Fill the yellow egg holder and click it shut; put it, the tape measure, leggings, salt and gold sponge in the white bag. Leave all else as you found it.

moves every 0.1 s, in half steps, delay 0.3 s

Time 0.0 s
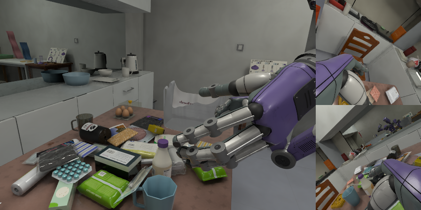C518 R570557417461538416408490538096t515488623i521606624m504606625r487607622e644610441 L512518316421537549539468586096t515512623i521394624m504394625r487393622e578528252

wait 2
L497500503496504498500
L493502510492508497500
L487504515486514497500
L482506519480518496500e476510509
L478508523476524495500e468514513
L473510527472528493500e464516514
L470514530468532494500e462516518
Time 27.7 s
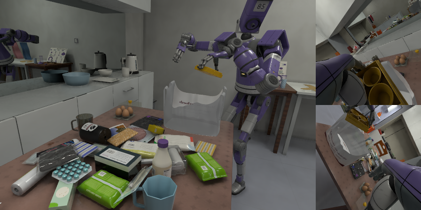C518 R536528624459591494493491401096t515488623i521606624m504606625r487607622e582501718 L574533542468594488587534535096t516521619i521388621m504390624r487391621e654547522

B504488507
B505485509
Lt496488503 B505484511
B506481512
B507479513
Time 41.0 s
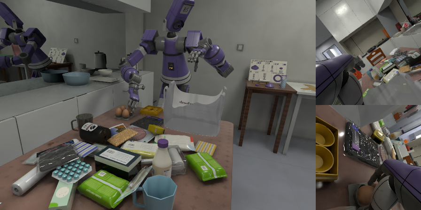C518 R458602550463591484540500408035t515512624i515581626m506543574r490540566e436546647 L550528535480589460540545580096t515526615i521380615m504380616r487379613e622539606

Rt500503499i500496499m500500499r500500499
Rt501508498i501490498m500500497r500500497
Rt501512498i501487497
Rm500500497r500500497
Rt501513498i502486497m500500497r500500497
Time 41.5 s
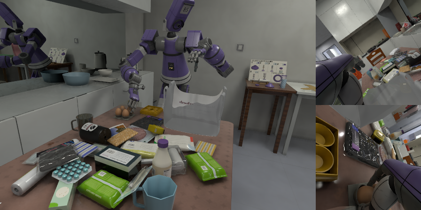C518 R458602550463591484540500408023t515521624i515574625m506543574r490540566e436546647 L550528535480589460540545580096t515526615i521380615m504380616r487379613e622539606

Rm500500497r500500497
Rm500500497r500500497
R500498500m500500497r500501497
R500482500
R500460500m500500497r500501498
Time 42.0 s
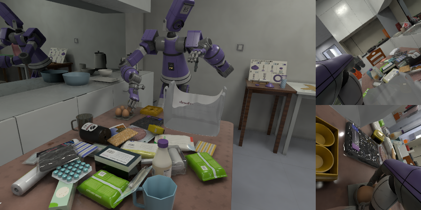C518 R458602550463591484540500408021t515522624i515572625m506543569r490540561e436546647 L550528535480589460540545580096t515526615i521380615m504380616r487379613e622539606

R500426500e476468495 L500500500
R504404502
R521406505m500501499r500501499
R546428512
R576456517500502500500
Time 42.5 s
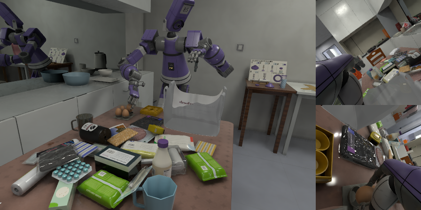C518 R458591550463591483540500408021t515522624i516572625m506543564r490541557e432541646 L550528535480589460540545580096t515526615i521380615m504380616r487379613e622539606

R597482525500504500500
R606498530
R605502528501504501500
R604514527e554522473
R590524524500502500500e549522479
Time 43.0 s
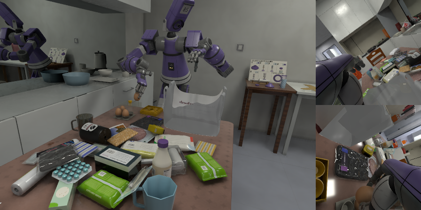C518 R475578555463591484538499408021t515522624i516572625m506544563r490542556e437542641 L550528535480589460540545580096t515526615i521380615m504380616r487379613e622539606

R555520515e532516490
hold
hold
hold
R501524499500502500500
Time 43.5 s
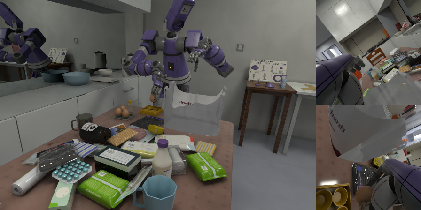C518 R496582560462591485537500407021t515522624i516572625m506544563r490542556e447547637 L550528535480589460540545580096t515526615i521380615m504380616r487379613e622539606

R504546499500504500500
R504556499
R500552500500502500500
R500550500
R500546500
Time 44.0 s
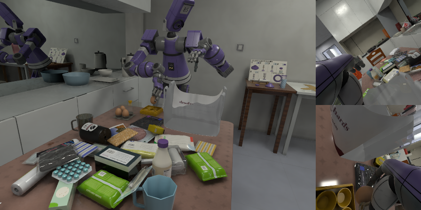C518 R496586560462591486535500406021t515522624i516572625m506544563r490542556e449548638 L550528535480589460540545580096t515526615i521380615m504380616r487379613e622539606

R501540501
R500528500t501510498i501490498r500501499
R500516500t500503500i500497500r500501500
Rt500499500i500501500r500499500
Rt500499500i500501500r500499501
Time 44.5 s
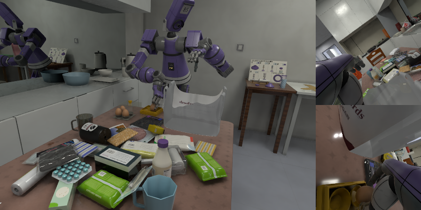C518 R496600560462591486534500406021t515522624i516572625m506544563r490542556e451553641 L550528535480589460540545580096t515526615i521380615m504380616r487379613e622539606

Rt500498500i500502500
Rt500498500i500502500
Rt500496500i500504500
Rt500496500i500503500m500499505r500499504
Rm500499507r500499505
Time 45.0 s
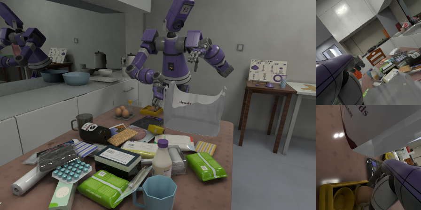C518 R496601560462591486534500406025t515519624i515575625m506544563r490542557e452554642 L550528535480589460540545580096t515526615i521380615m504380616r487379613e622539606

Rm500499507r500499506
Rt500499500m500500505r500499505
Rm500500504r500499504
hold
hold
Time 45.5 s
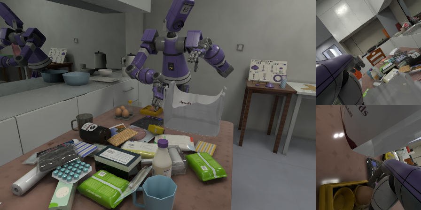C518 R496601560462591486534500406030t515515624i515578625m506543570r490541562e452553642 L550528535480589460540545580096t515526615i521380615m504380616r487379613e622539606

R500452500e488480487
R494410497t500497500i500503500e477466478
R467406487e464460484
R434440482500498500500e455464501
R406468472500496500500
